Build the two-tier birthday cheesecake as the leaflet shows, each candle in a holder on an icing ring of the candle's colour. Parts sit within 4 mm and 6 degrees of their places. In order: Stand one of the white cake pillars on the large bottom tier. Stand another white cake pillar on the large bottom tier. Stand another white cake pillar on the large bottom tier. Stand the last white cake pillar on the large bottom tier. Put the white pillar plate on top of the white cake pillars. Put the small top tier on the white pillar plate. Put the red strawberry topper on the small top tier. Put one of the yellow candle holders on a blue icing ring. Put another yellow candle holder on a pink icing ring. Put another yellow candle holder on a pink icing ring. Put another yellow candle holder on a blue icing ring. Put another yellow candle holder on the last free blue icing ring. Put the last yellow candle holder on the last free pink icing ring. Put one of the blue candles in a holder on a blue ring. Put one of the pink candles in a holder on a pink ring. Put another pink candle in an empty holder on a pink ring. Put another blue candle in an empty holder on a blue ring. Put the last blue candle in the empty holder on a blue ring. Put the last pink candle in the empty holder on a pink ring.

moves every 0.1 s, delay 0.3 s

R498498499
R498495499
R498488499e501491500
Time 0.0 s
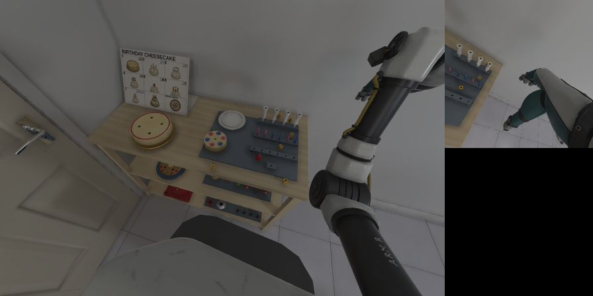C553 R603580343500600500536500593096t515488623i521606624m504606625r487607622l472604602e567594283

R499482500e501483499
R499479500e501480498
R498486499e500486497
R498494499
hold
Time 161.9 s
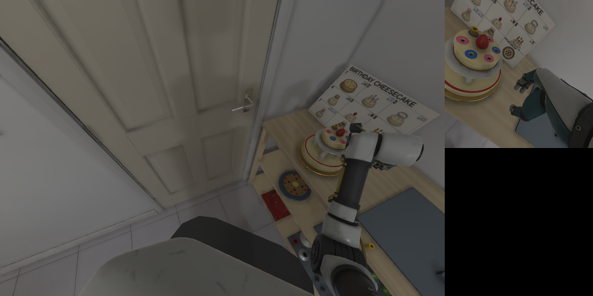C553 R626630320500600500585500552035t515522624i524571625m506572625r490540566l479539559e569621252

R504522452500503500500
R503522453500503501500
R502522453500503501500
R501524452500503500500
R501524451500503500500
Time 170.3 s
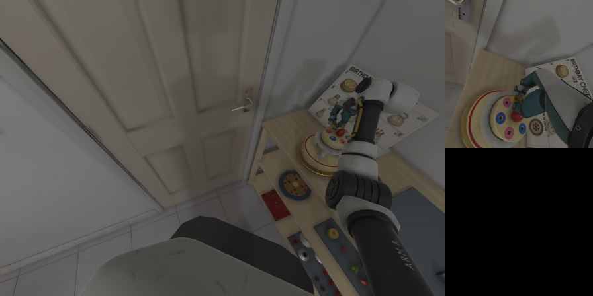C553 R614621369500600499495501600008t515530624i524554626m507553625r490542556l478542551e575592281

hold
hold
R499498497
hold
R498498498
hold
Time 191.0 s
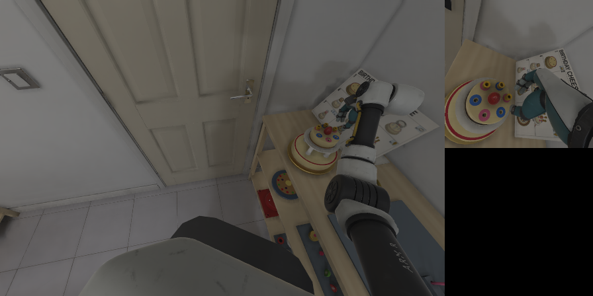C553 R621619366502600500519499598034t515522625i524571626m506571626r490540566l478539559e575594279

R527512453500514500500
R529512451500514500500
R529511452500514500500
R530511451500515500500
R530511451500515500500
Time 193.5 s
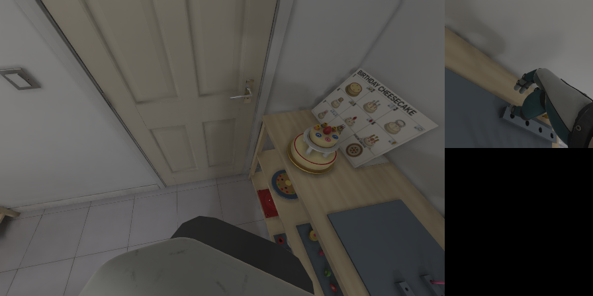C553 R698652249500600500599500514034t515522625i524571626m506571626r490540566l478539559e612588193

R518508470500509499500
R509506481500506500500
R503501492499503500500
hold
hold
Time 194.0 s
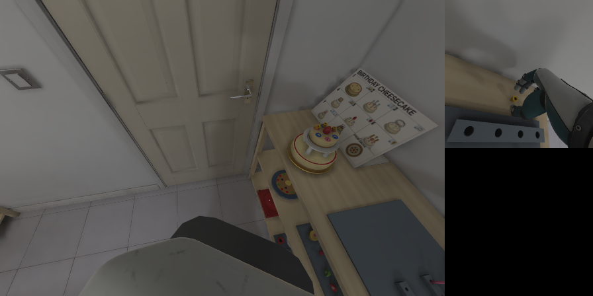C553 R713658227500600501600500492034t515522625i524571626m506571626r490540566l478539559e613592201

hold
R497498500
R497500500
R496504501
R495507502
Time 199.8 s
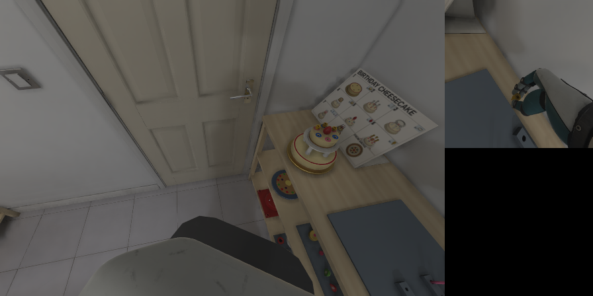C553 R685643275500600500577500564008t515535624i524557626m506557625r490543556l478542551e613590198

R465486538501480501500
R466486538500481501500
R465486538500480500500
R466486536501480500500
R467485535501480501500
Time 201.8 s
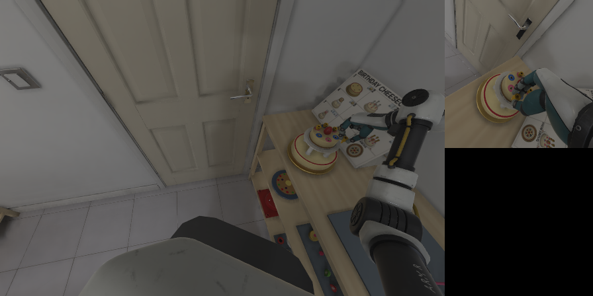C553 R614618349496600501448498585008t515535624i524557626m506557625r490543556l478542551e587597269

R487509512500493500500
R493505505
R497500501
R498498499501500499500
hold
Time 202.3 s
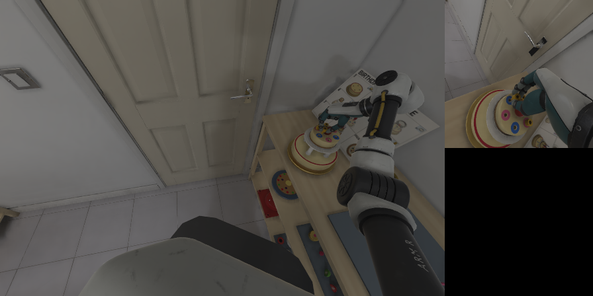C553 R602620361496600500428497570008t515535624i524557626m506557625r490543556l478542551e580587282

hold
hold
hold
hold
R500498499
hold
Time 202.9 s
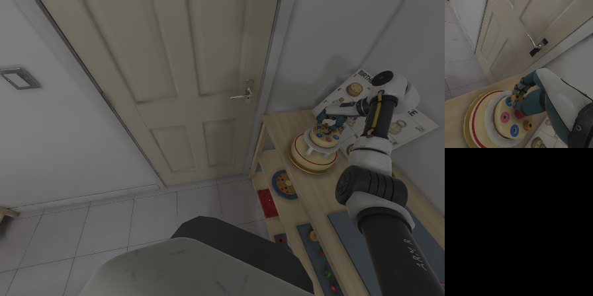C553 R601621361496600501428497569008t515535624i524557626m506557625r490543556l478542551e579587282

hold
hold
R499502499
R499506499500500499500
R499507499
R498506499
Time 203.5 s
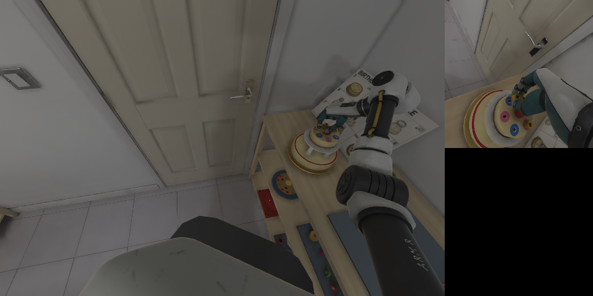C553 R601621361496600501428497569008t515535624i524557626m506557625r490543556l478542551e579587282

R499506499
R499506499
hold
hold
hold
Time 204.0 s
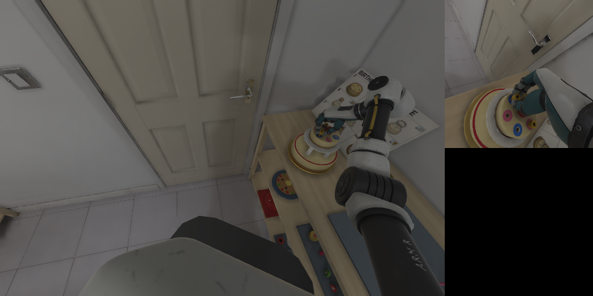C553 R602625361497600500428497569008t515535624i524557626m506557625r490543556l478542551e579588282

R498502498
R498505498500500499500t500508498i499495499m500496498
R498504498t500503499i500498499m500499499
R498500499t500499500i500501500m500501500
Rt500497500i500504500m500503500
Rt500495500i500505500m500505500
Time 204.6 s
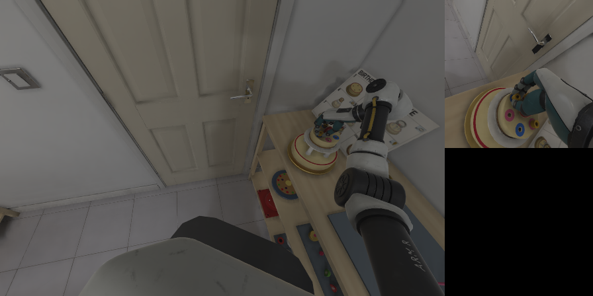C553 R602627361497600500428498569008t515535624i524557626m506557625r490543556l478542551e579588281

Rt500490500i499511499m500510500r500500503l500498504
Rt500490500i499508500m500508500r500499504l500499503
Rt501492500i499505500m500505500r500498507l501498506
Rm500501500r500499504
Ri500499500r500501504l500500503
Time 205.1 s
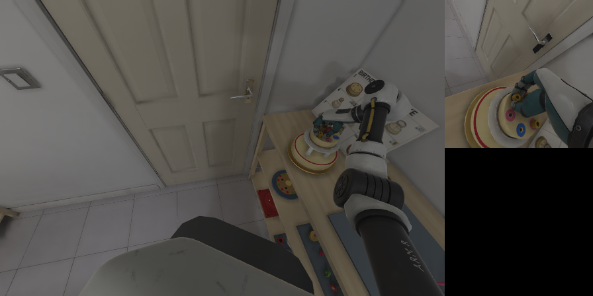C553 R602628361498600500428498569019t515529624i525563626m506563625r490543556l478541551e579589281

Rt500502500m500499500r500500502l500500502
Rt500503500r500500502l500500502
R499498499l501499502
R499493499r500499501
R500486499r500499501
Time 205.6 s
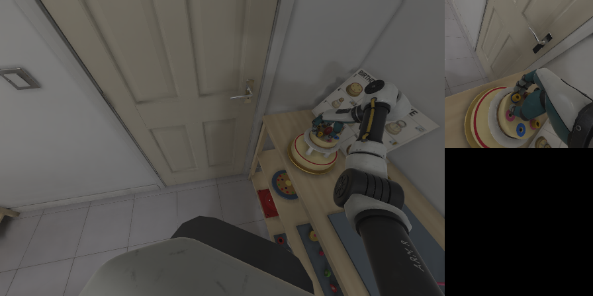C553 R602628361498600500428498569029t515523624i524567626m506567625r490541564l478540558e578589281

R503476496501501500500t500502500r500499501
R507470491500503500500
R515474482500505500500
R524482474500508500500t499496500i500504500m500504500
R533492466499510500500
R538498462499511500500m500504500
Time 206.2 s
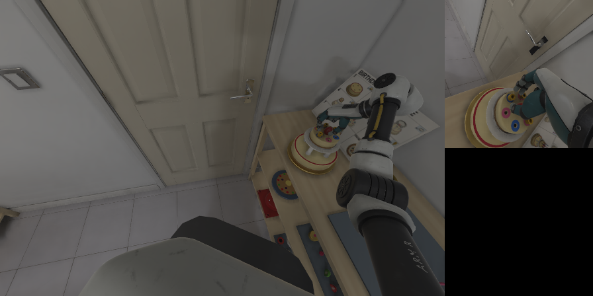C553 R604620359498600501429498571026t516526624i524567626m506567625r490540566l479539559e580588280

R540502460500511500500
R540503460500512499500
R539503462499512500500
R539503463499512500500
R539504464500511500500
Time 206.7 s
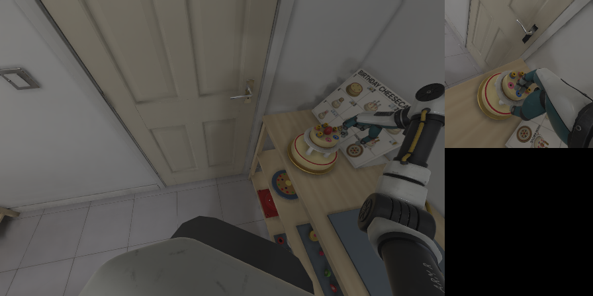C553 R621616343498600501442498582034t515522624i524571626m506571625r490540566l479539559e592595266

R536504467500510499500
R527503474500508499500
R518502481500506499500
R508500490500503500500
hold
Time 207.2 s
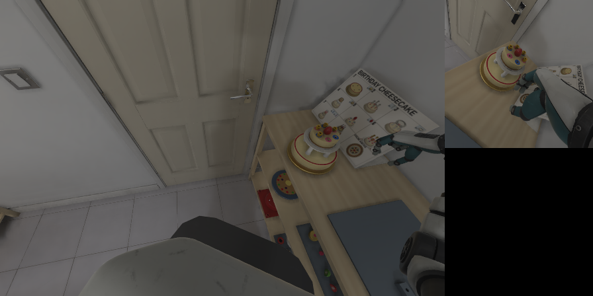C553 R642619325499600501460499592034t515522624i524571626m506572625r490540566l479539559e605597247

hold
hold
hold
B499499496
B495496485
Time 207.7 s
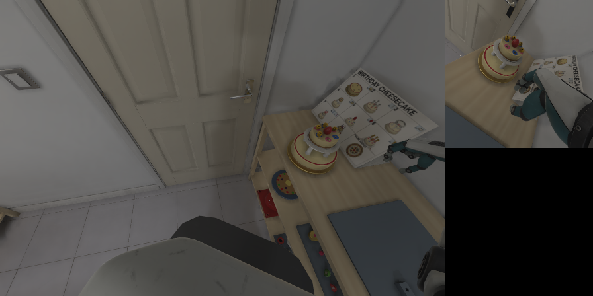C553 R647620320499600501465499594034t515522624i524571626m506572625r490540566l479539559e607596242

B491491470
B486486454
B482483442
B478481433
B477480430
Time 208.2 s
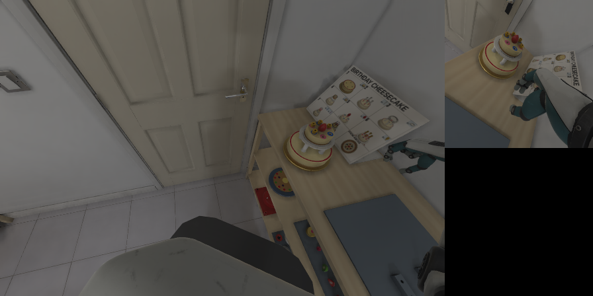C554 R647620319499600500465500594035t515522624i524571626m506572625r490540566l479539559e608596240

B478481431
B480482435
B483485444
B487488458
B492492474
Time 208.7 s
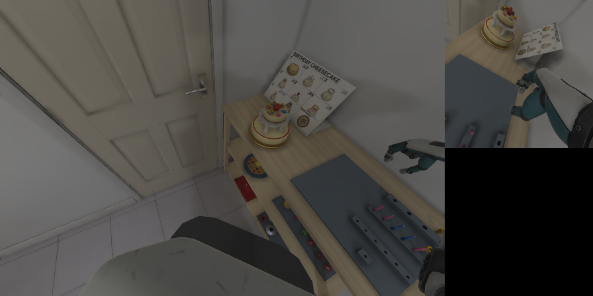C553 R647620320499600501465499594035t515522624i524571626m506572625r490540566l479539559e607596242

hold
hold
hold
hold
hold
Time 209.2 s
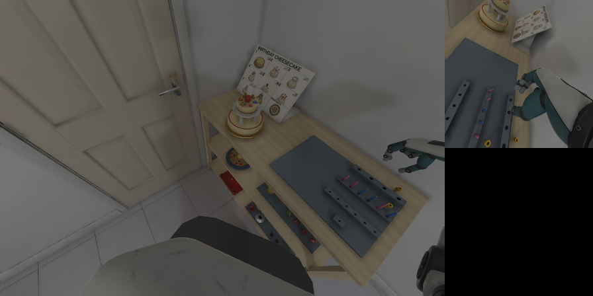C553 R646620321499600501465499594035t515522624i524571626m506572625r490540566l479539559e607596244

hold
hold
hold
hold
hold
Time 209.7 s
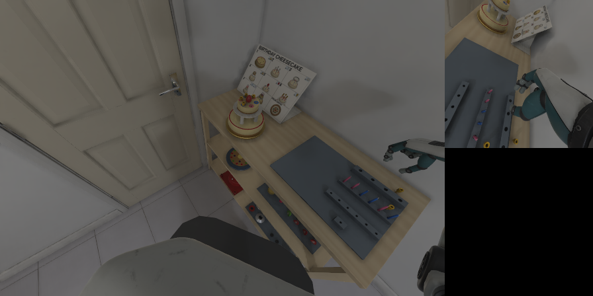C553 R647620320499600501465499594035t515522624i524571626m506572625r490540566l479539559e608596242

R499499499
R501502496500501500500
R504508492500502500500
R508517487500503500500
R512526482500505499500
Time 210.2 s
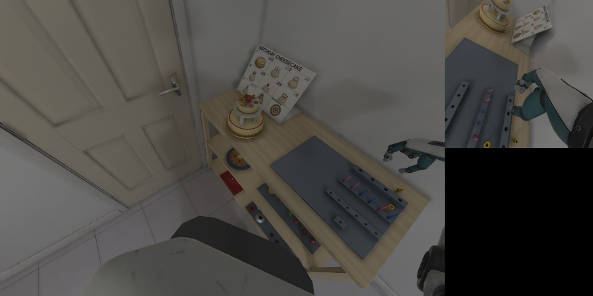C553 R647620320499600501465499594035t515522624i524571626m506572625r490540566l479539559e607596242

R516534478500506499500
R519538474500507500500
R519541473500507500500
R518541474500507499500
R516538476500507499500
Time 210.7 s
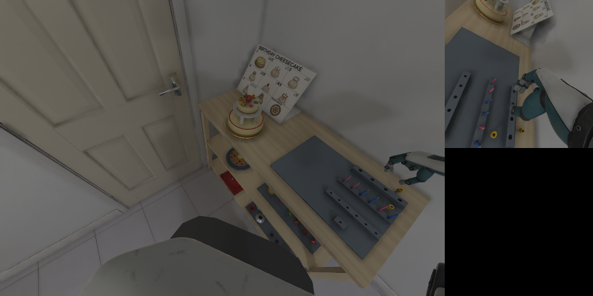C553 R653631313500600500472500596035t515522624i524571626m506572625r490540566l479539559e608598234

R516533478500506499500
R512524483500504499500
R508517489500503499500
R503507495
R500501498
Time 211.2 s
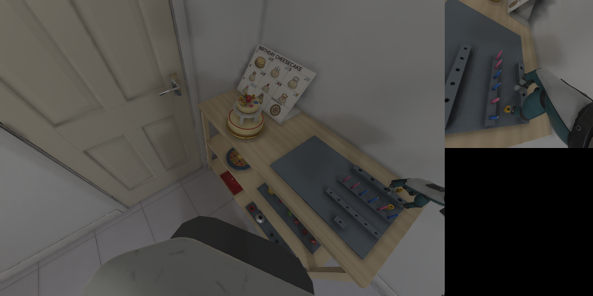C553 R663652301500600500484500599035t515522624i524571626m506572625r490540566l479539559e608600226

hold
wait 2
R498502500
R498507499
R498510499
R499511499
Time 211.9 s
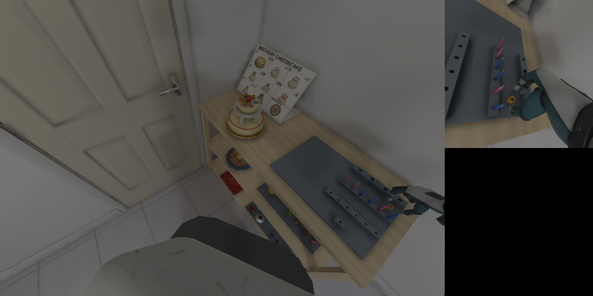C553 R665657298500600500486500599035t515522624i524571626m506572625r490540566l479539559e608601225

R499509500500500500500
R498506500
R498502499
hold
hold
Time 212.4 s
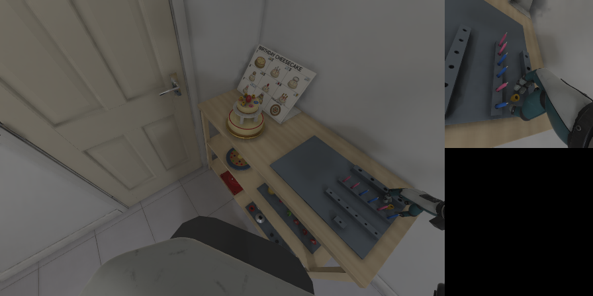C553 R665663297500600500486500599035t515522624i524571626m506572625r490540566l479539559e607602228

Rt500506500i500494500m500495500
hold
Rt500506500i500494500m500495500
Rt500505500i500493500m500495500
Rt500504500i500494500m500495500
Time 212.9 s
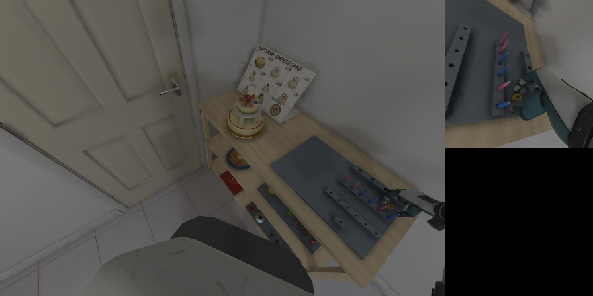C553 R665664297500600500486500599030t515524624i524569626m506569625r490540566l479539559e607602228

Rt500504500i500493500m500495500
Rt500505500i500493500m500495500
Rt500505500i500493500m500495500
Rt500505500i500493499m500495500
Rt500503499i499497499m500498499
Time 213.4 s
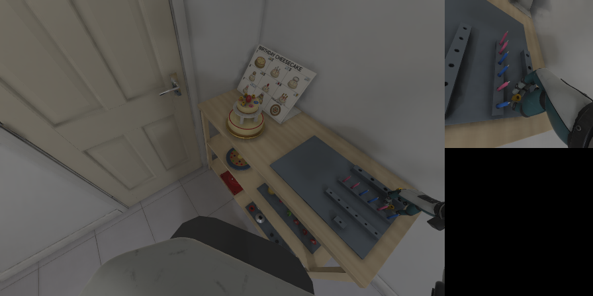C553 R665664297500600500486500599014t515532624i524559626m506562625r490540566l479539559e607602228

Rt501508497i499497498m500497498r500500499l500500499
Rt501513495i499497498m500495497r500500497l501500497
R499497500i499496498
R499492500t501508498i499497499r500500497
R498485502500501500500r500500497l500500497
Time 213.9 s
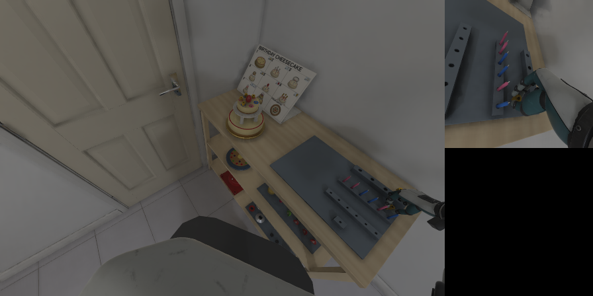C553 R665664297500600500486500599008t515534624i524554625m506560626r490540565l479539559e607602228

R495476505500504500500
R492470510500507500500r500500497
R489468517500511500500r500501497l500501498
R486470524500515500500
R484472530500518500500
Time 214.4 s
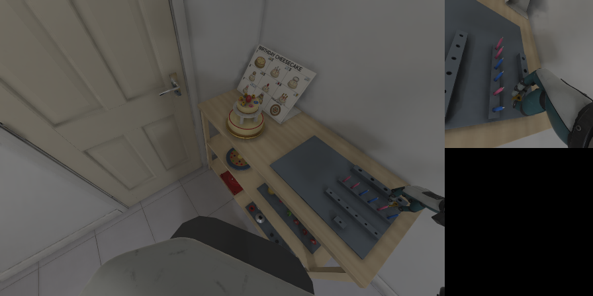C553 R664657299500600500490500599007t515535624i524554625m507560626r490540561l479539555e607601226

R484473533500519500500r500501498l500501499
R484474533500519500500
R483474532500520500500t501509497i499496499m499493497l500501499
R483474532500520500500t501510497r499501499l500501499
R483473533500519500500t501511497m499492497
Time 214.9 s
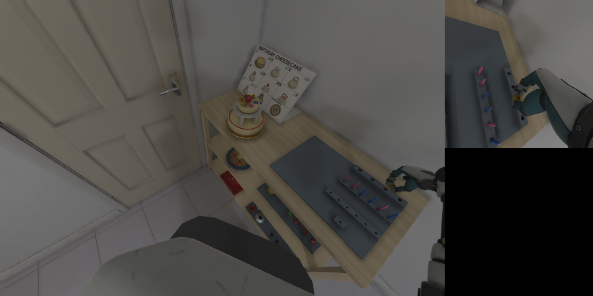C553 R658643313500600500519500598007t515535624i524554625m507560626r490541557l478540552e604605228

R483472533500519499500r499501499
R483472532500519499500r500501499
R483474530500518500500
R485477527500516500500
R488481521499513499500
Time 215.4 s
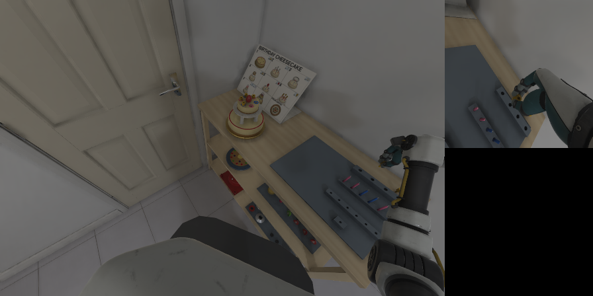C553 R650630330500600500552500586007t515535624i524554626m506560626r490542556l478542551e594609247

R491485514499509499500
R495491507
hold
R498498499500500500500
R498498499t499511496
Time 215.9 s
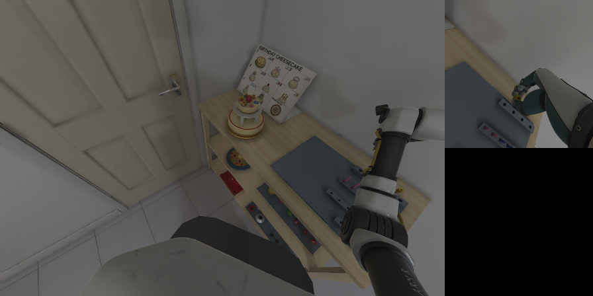C553 R644620341500600500570500571007t515535624i524554626m506560626r490543556l478542551e584605264

hold
B500502504
B502507515
B504514531
B505521546
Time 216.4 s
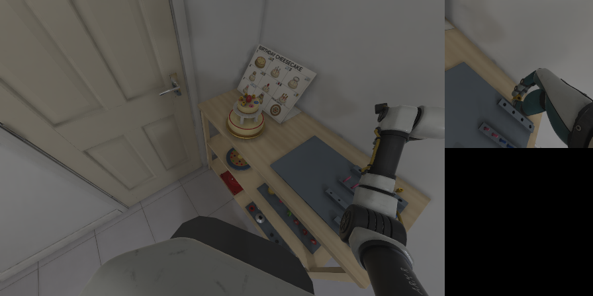C553 R644620341500600500570500571006t515535624i524553625m506560626r490543556l478542551e583604265

B506527558
B507532567
B507533571
B507532570
B506530565
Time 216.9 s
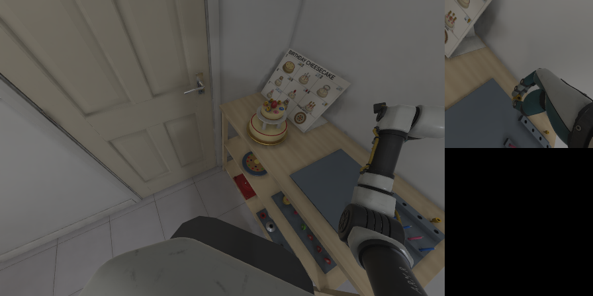C553 R643620342500600500570500571006t514535624i524553625m506560626r490543556l478542551e584604263

B505526555
Rm500491496 B504519542
B503511526
hold
hold
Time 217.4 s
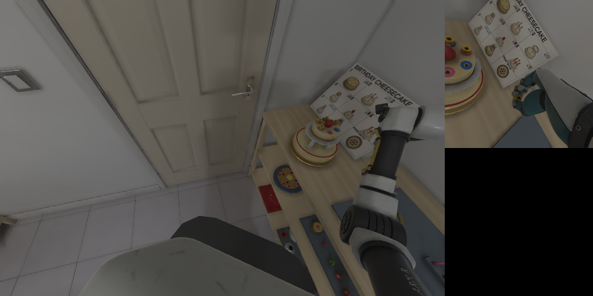C553 R644620340500600500570500571006t514535624i524553625m506560626r490543556l478542551e586604262

hold
hold
hold
hold
hold
